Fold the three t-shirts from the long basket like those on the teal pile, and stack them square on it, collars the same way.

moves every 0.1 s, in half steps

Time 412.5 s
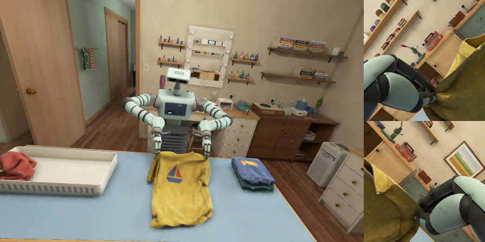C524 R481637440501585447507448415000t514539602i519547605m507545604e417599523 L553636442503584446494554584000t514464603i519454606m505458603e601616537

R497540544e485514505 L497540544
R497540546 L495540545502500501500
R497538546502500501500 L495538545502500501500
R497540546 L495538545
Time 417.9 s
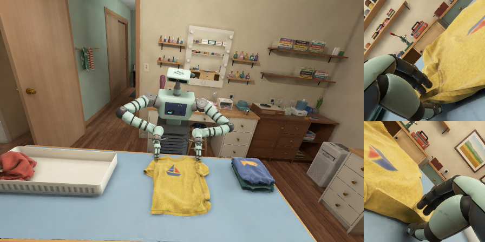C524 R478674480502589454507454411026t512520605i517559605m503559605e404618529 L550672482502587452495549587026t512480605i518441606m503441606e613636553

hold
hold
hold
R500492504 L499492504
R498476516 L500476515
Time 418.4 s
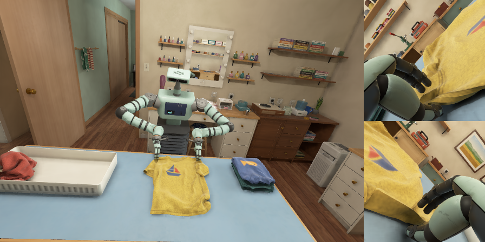C524 R478673480502589454507454411030t512518605i517561605m503561605e404618529 L550672482502587452495548587031t512482605i518439606m503439606e613636553

R494458526 L500460526
R494452530 L500454532e509480499
R493450527503500499500t501499500i500501500m500501500e488470504 L500450528502500501500t500501500i500499500m500499500
R493438512510498502500 L502438512509502499500
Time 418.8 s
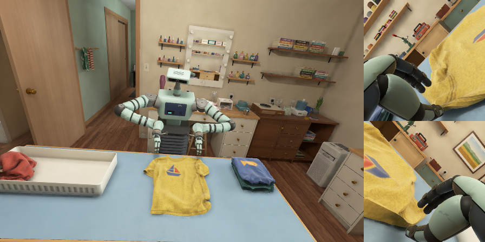C524 R477664486502589455507455411031t512518605i517561605m503561605e401613530 L550663488502588452495548587031t512482605i518439606m503439606e615632554

R495426496516496502500t500498500i500502500m500502500 L506426496517504500500
R497422492519494501500t500498500e490430513 L506422491522506500500t501502500i500499500m500499500e504430489
R497422492520494504500t500498500i500502500m500502500 L506420491520506499500i500499500
R495422491520494504500t500498500 L506418491519506501500t500502500i500498500m500498500
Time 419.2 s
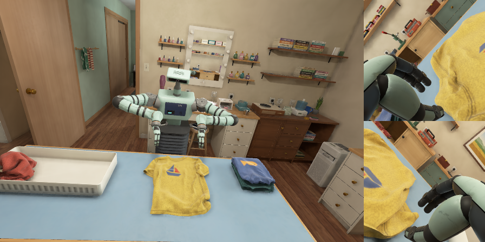C524 R476647485502595467511467406035t513516605i518563605m503563605e398598533 L552647487500593464498536593034t513484605i518437606m503437606e617618552

R495422491521492502500t500498500i500502500m500502500 L507422492521506502500
R496420490521492502500t500498500 L506422491522508500500t500502500i500498500m500498500
R496420488521494502500t500498500i500502500m500502500 L506422490520508499500
R499422482518494503500 L505422483520506499500t500502500i500498500m500498500
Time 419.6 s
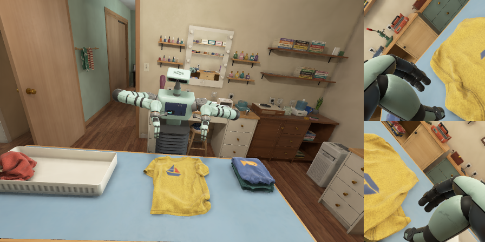C524 R474630483501599483517483403039t513514605i518565605m503565605e398587536 L553630485499598480504520598038t513486605i518435606m503435606e616605550

R499424476517494505500 L505424478518506499500
R499426471517494505500t500499500 L503426475518508499500
R499426470516492504500t500499500i500501500 L502426475518508499500t500501500
R499426471516492504500 L502426473516506498500t500501500
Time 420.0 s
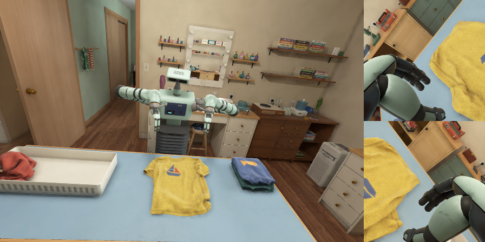C524 R474614477499600497523497403041t512513605i518566605m503566605e403580535 L554614479499600495509505599041t513487605i518434606m503434606e610596545

R500426472516494504500t500499500i500501500m500501500 L504424474516506498500i500499500m500499500
R500426472516494504500 L504424474516506498500t500501500
R502426475516492504500t500499500i500501500 L504426474516506498500t500501500i500499500
R502426475516492504500 L504428474516508498500t500501500
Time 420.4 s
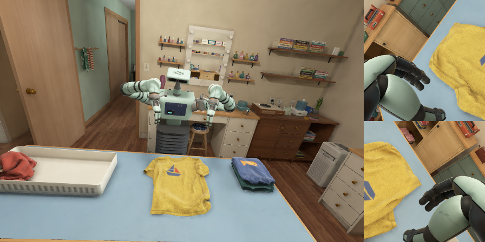C524 R474597471496599510528511405043t512512605i518567605m503567605e414574532 L555598473500600509514491599042t512488605i518433606m503433606e599586540

R501432477516494504500 L503432477513506499500
R499458487 L501458487507502499500
hold
L500496504
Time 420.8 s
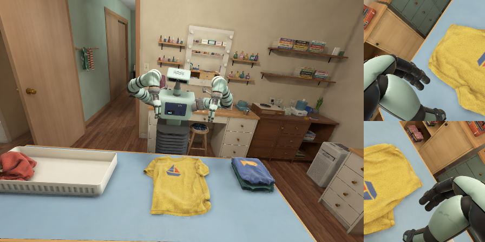C524 R474588467493598517531519407043t512512605i518567605m503567605e424570530 L555589469501599516518484597043t512488605i518433606m503433606e590579537

R499498504500500500500 L500496504500500500500
hold
hold
R511516522505496504500
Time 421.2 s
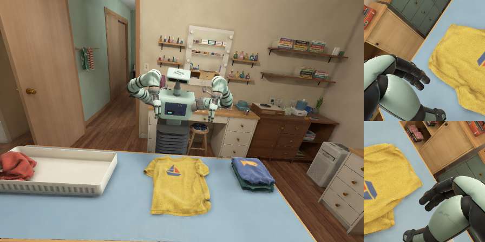C524 R474588467493598518531519407043t512512605i518567605m503567605e424570530 L555589470501599516518484597043t512488605i518433606m503433606e590579537

R521534543510490506500
R523542550513488505500
R523542550515488506500
R523542550515488506500
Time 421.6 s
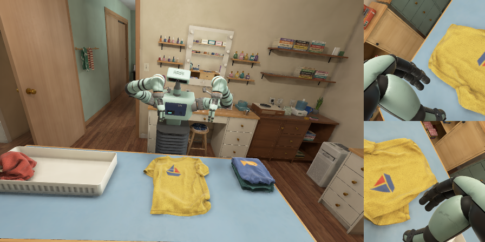C524 R478597477487596526538529412043t512512605i518567605m503567605e422572530 L555589470501599516518484597043t512488605i518433606m503433606e590579537

R522540548513490505500
R514524529507494503500
hold
R500498504
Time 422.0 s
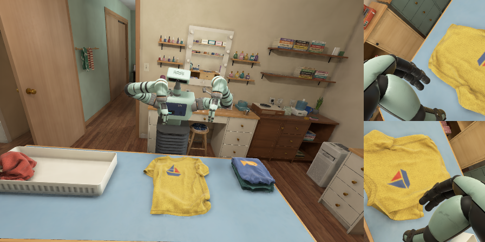C524 R481603483483594530541535416043t512512605i518567605m503567605e421574529 L555589470501599516518484597043t512488605i518433606m503433606e590579537

hold
hold
B506501500
B516504501
B527506502
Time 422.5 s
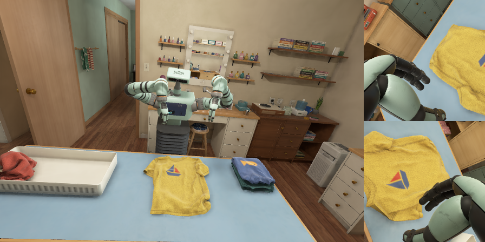C524 R482602482483594530541534416043t512512605i518567605m503567605e422574526 L556588468502599515517485597043t512488605i518433606m503433606e591579534

B536508502
B544510502
B550511502
B552511502
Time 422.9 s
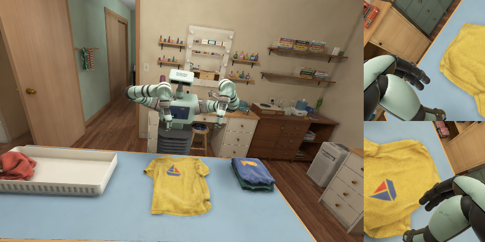C524 R489603461483594530542535416043t512512605i518567605m503567605e428574506 L563589448501599516517484597043t512488605i518433606m503433606e597580516

B551511503
B549511503
B544510502
B536508502
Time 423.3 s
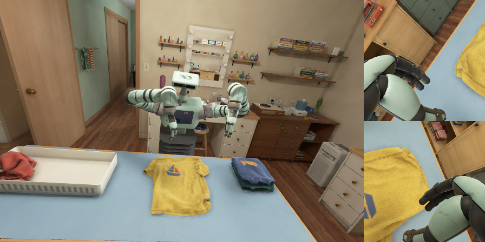C524 R496603440482594530542535416043t512512605i518567605m503567605e435574485 L570589427501599516516484597043t512488605i518433606m503433606e604579495

B527506501
B517503501
hold
hold
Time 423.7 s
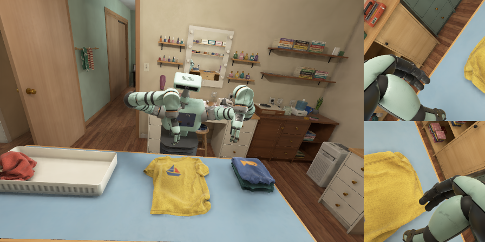C524 R499603431482594530543535417043t512512605i518567605m503567605e437573477 L573589419501599516516484597043t512488605i518433606m503433606e607579488

hold
hold
hold
L501502496
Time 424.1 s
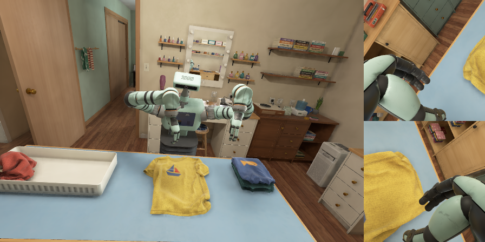C524 R498603432482594530543535416043t512512605i518567605m503567605e437574477 L572589420501599516516484597043t512488605i518433606m503433606e606579488

hold
hold
hold
hold
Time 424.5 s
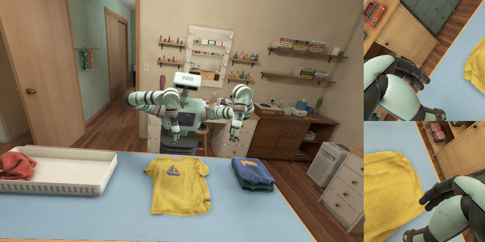C524 R498602432482594530543535416043t512512605i518567605m503567605e437574477 L572589420501599516516484597043t512488605i518433606m503433606e606579488

R498500516498494499500 L498512499496512499500
R497504533495488496500t500501500m500499500 L498526495495524496500t500499500i500501500m500501500
R495504539495486496500i500499500 L495528496495528496500
R493502538495486496500i500500501 L493526497493528497500t500498500i500502500m500502500
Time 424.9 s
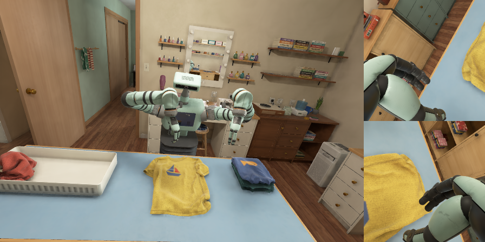C524 R498604438482595526549532419042t512512605i518567605m503566605e432574478 L572593418505599513530486595042t512488605i518433606m503434606e608584487

R495500539495486496500i500498500 L495528496493526497500t500495499i500503499m500503499
R496502537497486497500t500501500m500499500 L497530497493526495500t500498500i500502500
R496504537498486495500t501505499i500497499m500498499 L495530496493528495500t500496499i500504499m500503499
R494504536496486494500t500502500i500499500m500498500 L495528496495528496500t500499500i500501500m500501500
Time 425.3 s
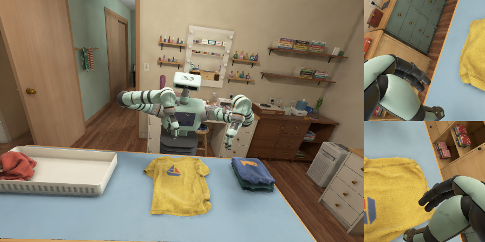C524 R496605445483596520559527424039t513514605i518565605m503565605e425576481 L571600415511599505548490587036t513485604i518437605m503437605e610591486

R494502536495486496500t500505500i500497500m500498500 L495528496495528496500t500496500i500502500m500501500
R495502539497486497500t500499500i500501500m501500500 L497528497493528497500t500500501
R496500537497486497500t500499500i500499500m501500500 L497528497493526497500t500495500i500503500m500502500
R496502537495486496500t500499500m500499500 L497528497495526496500t500499500i500501500
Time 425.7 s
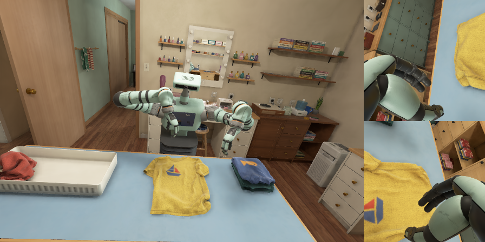C524 R495606453484598515568522430036t513515604i518564605m504564605e419578483 L570607413514599498566493575031t513482605i518439605m503438605e611598485

R496504537495484496500 L498528495495528496500t500500499
R497502535497486497500 L497526497493526497500t500502500
R497500523499492497500 L498514499494516498500
L499502502
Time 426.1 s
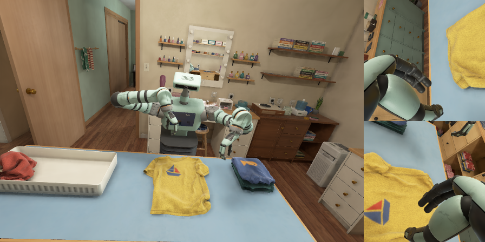C524 R494608459485598510575518436036t513515604i518563605m503563605e415579486 L569613411515598491578494562031t513482604i518439605m503439605e611603485

hold
hold
R528520511499490497500 L491518496499506502500t500499500
R553544519500478496500 L482540491497512503500
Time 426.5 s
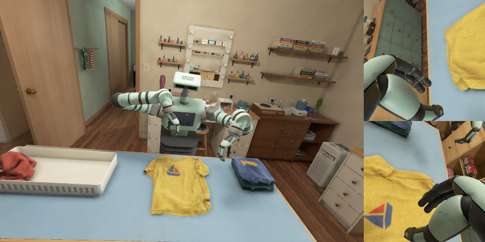C524 R498611461486599509578517440035t513515604i518563605m503563605e416580484 L567616410514598490580494560031t513482604i518439605m503439605e611604484

R561552520500474496500 L482548486497512503500
R561552520498474495500 L482546486497514503500
R560552522499476493500 L479544487495514502500i500501500m500501500
R560552522499476493500 L478544489495514502500i500499500m500499500
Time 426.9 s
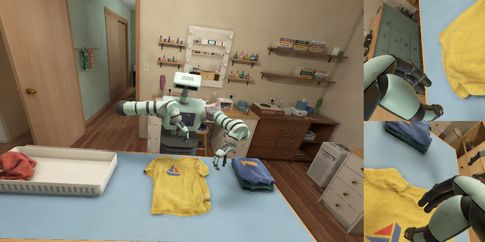C524 R511624464488599506589513457035t513515604i518563605m503563605e424588476 L562627406511598486586498551030t513482604i518440605m503439605e609612483

R560552522499474493500 L478546489495514502500t500495499i500502500m500501500
R559552520499474493500 L479546487495514502500t500499500i500501500
R559552520497476492500 L480546485495514502500t500496500i500503500
R559552520497476492500 L479546487497514503500t500501500i500501500
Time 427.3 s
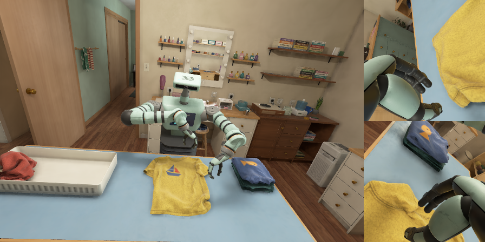C524 R525636468492600502596508475035t513515604i518563605m503563605e434599470 L557638402508598481591501541026t513479604i518441605m503440605e605620482

R558552521498476495500 L479544487495514502500t500501500
R557552523498474495500 L479544487495514502500m500501500
R558552521499474493500 L481544488495514502500
R558554521499476493500 L481546488495514502500m500499500
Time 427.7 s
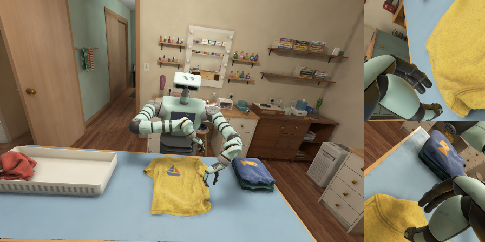C524 R538649471496600500600504495035t513515604i518563605m503563605e445611467 L552649399503597478595504531027t513480604i518441605m503441605e600626481

R559552520499476493500 L479546487497514503500m500500501
R555550518499478493500 L481544488497512503500
R534544512498486495500 L487538495m500501500
R509540506 L495532502497502501500
